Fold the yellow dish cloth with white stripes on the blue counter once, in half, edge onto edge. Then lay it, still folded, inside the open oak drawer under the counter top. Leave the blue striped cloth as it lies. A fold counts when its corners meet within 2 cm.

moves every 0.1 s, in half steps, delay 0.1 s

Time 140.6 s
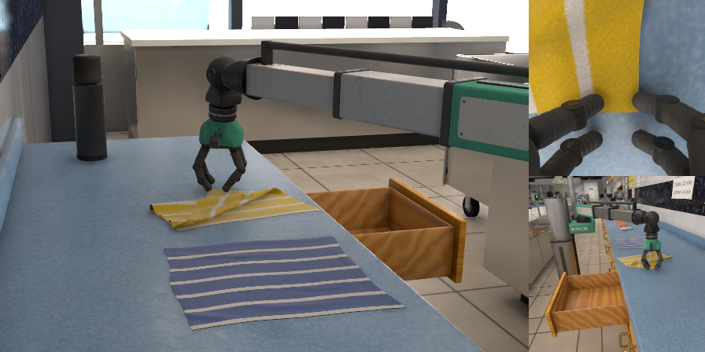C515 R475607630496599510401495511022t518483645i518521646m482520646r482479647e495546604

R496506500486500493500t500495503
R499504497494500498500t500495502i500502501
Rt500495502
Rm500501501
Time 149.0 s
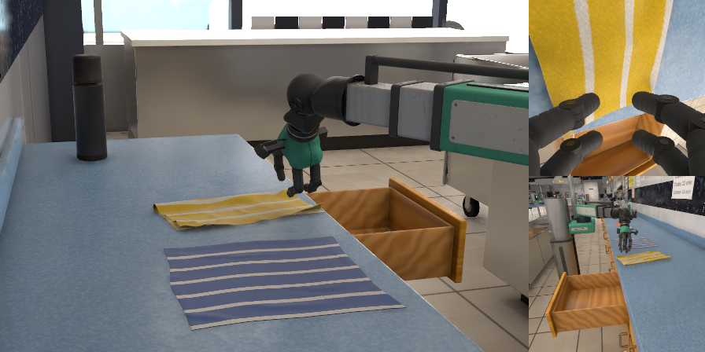C515 R515595595495580560460443572026t518479647i518521647m482521647r482479647e536546541

R500500500
R502502501499500502500
R509510510490498509500
R516518519481496516500
R521520523476498519500
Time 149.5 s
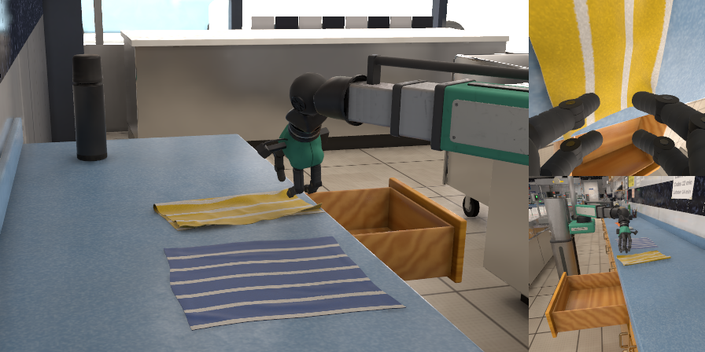C515 R515596596492581558461444573026t518479647i518521647m482521647r482479647e538546543

R521520518475498516500
R514518507478498507500
R508514495484500498500
R505510487489500494500
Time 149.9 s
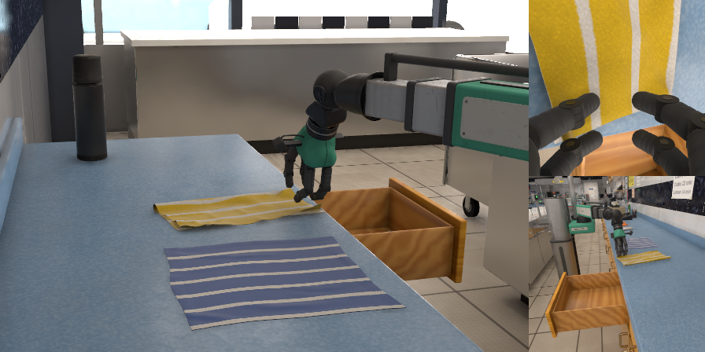C515 R519601599482589542465454582026t518479647i518521647m482521647r482479647e546546553

R506508483491500495500
R507506481493500497500
R508506484493500497500
R507508488489502494500
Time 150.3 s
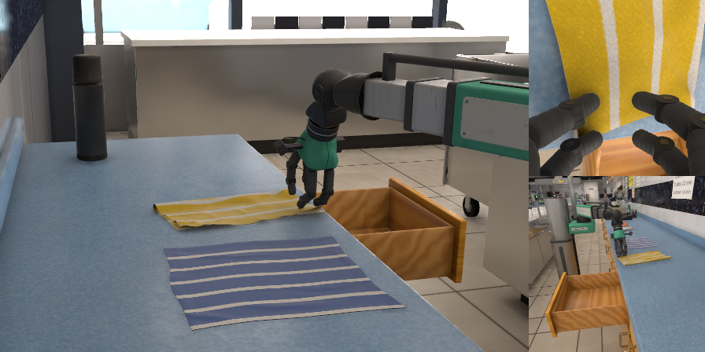C515 R521603595485592536464461585026t518479647i518521647m482521647r482479647e546546554

R503512493486502493500
R501512498481500493500
R499510502483500494500
R499506502491500497500
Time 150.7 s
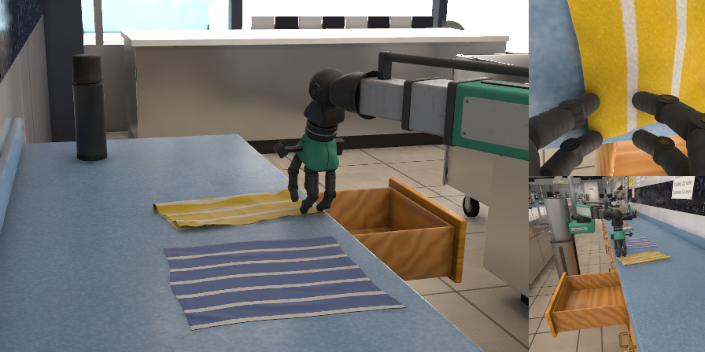C515 R522605593489596526463472589025t518479647i518521647m482521647r482479647e544546557

R499502502
R500494500511500504500
R501484498526500510500r500498501
R501472496537500516500r500498501
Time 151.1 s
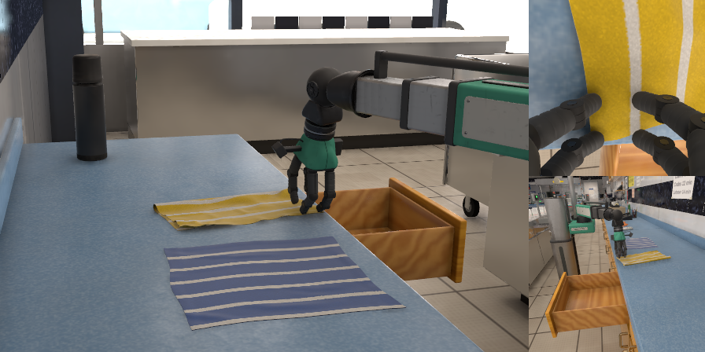C515 R522605593488595527463470588025t518479647i518521647m482521647r482480646e545546555

R501464496539500517500r500499500
R501474496524500511500
hold
R499498502502500501500
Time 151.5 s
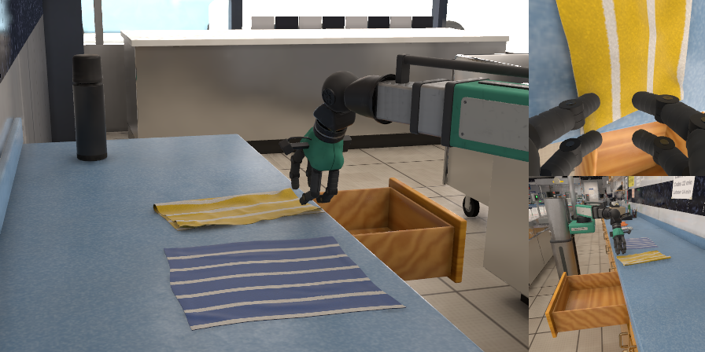C515 R522599593480586546467450580025t518479647i518521647m482521647r482479647e550546545

hold
R498498499500496500500t500496500i500504500m500504500r500497500
R484496496502486501500t500491500i500509500m500509500r500491500
R469494493506474502500r500492500
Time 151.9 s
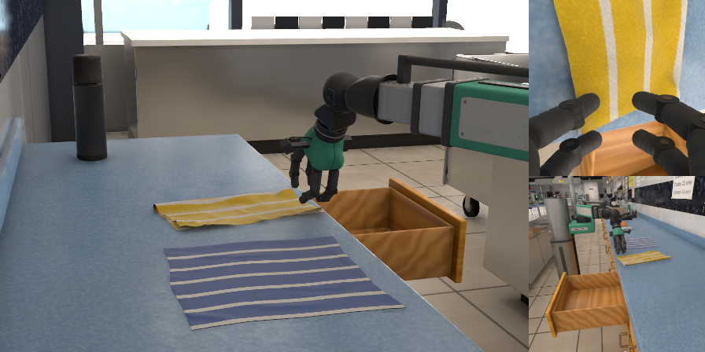C515 R521599593479586547466449579027t518478647i518521647m482522647r482478647e550546545

R456494492507466503500
R452494493505460504500
R446494491504456506500
R442492489503452503500
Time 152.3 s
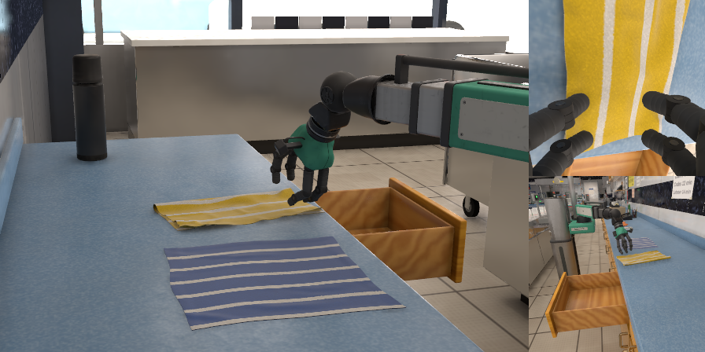C515 R512598591467583544449445566043t518470647i518529647m482530647r482471647e549546545

R436494489503448503500
R433496490502446505500
R433496490501446503500
R431498489499446502500
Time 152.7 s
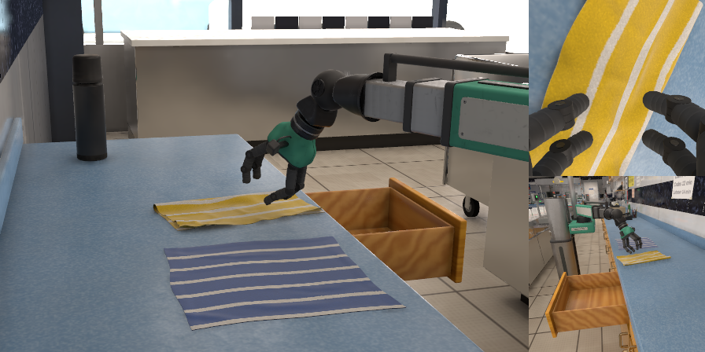C515 R496596588448581527428442537043t518470647i518530647m482530647r482470647e542546554

R431498489499446502500
R433500490500446500500
R435502491501448498500
R437502491499450497500
